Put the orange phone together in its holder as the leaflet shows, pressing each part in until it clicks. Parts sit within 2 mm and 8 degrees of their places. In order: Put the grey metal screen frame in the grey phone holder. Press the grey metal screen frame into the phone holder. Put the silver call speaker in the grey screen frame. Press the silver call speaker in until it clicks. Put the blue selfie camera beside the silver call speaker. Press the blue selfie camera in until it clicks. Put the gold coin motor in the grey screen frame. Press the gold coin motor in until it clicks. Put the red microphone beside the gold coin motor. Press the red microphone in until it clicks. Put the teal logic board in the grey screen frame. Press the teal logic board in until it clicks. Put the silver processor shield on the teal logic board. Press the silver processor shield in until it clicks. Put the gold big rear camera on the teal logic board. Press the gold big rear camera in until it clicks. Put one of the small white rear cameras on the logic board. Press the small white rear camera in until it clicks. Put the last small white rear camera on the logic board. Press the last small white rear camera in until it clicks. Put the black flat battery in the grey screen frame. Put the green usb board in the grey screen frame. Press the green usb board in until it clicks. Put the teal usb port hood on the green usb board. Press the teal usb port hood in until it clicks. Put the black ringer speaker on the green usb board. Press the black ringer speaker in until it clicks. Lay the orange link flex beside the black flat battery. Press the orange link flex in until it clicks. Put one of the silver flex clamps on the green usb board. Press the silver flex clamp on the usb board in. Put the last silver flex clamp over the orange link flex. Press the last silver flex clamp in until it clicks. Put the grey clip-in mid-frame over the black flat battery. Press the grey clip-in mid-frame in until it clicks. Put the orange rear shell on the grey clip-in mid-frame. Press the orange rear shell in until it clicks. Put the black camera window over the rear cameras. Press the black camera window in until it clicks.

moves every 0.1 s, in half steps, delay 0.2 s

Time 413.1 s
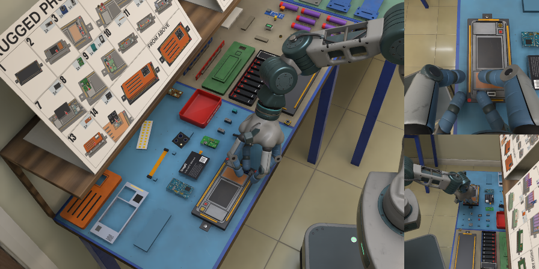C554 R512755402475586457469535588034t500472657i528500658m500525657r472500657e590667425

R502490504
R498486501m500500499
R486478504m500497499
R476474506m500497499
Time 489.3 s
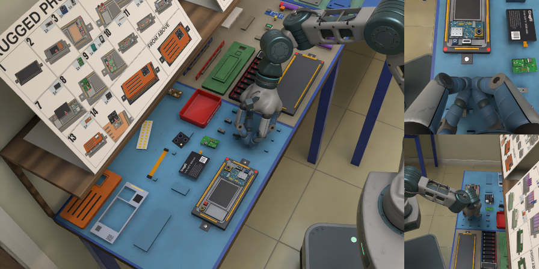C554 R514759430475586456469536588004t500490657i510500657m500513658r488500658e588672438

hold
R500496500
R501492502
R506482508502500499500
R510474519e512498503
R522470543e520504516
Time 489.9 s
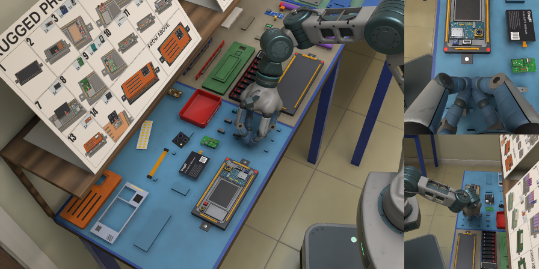C554 R514758430475587456469536588004t500490657i510500657m500513658r488500658e588672438

R534476559
R527486543
hold
hold
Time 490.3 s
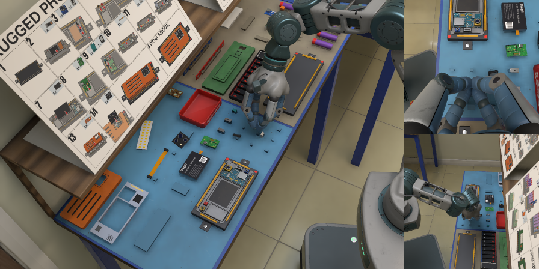C554 R520752440475587457469535588004t500490657i510500657m500513658r488500658e592672441

hold
hold
R486494482
R472488460
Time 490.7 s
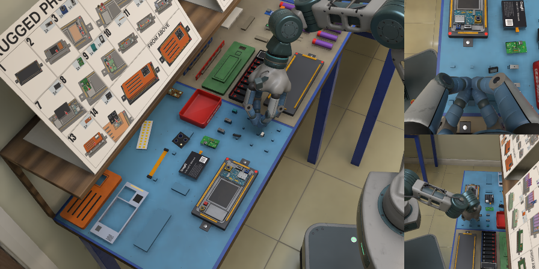C554 R520752440475587457469535588004t500490657i510500657m500513658r488500658e592672442

R458486437
R448490424
R443494416
R443498416
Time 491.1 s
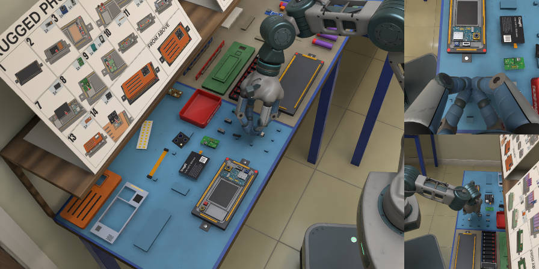C554 R513750430476587457469535588004t500490657i510500657m500513658r488500658e589671439

R444504415498502501500
R447512420e465510474
R456518438
R472518460
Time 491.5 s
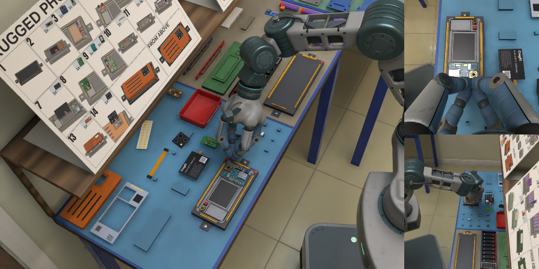C554 R501750412476587456469536588004t500490657i510500657m500513658r488500658e581670432

R488510481
hold
R501500502
hold
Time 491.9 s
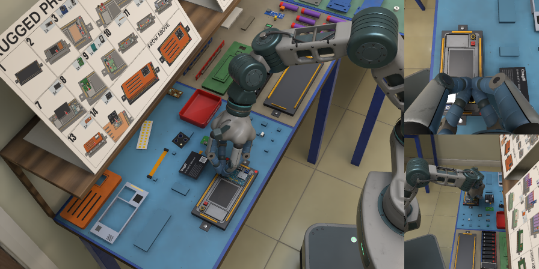C554 R496753404476587456469536588004t500490657i510500657m500513658r488500658e575672429

hold
hold
R500504500
R501510497
R501510497
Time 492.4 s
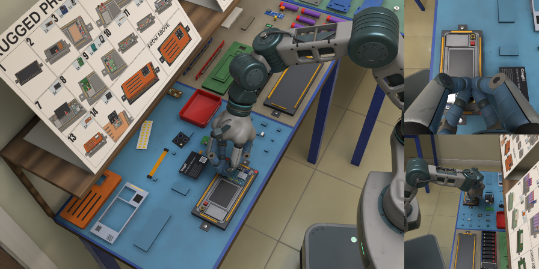C554 R496753404475586456469536588004t500490657i510500657m500513658r488500658e576672429

R500508500
R500506500
R500506500
hold
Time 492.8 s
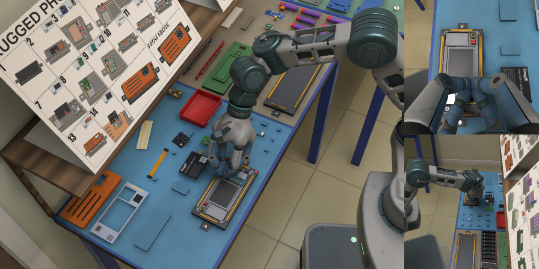C554 R496755404475586456469536588004t500490657i510500657m500513658r488500658e575672429

R498504501
R500506500
Rr512500494
R499504498
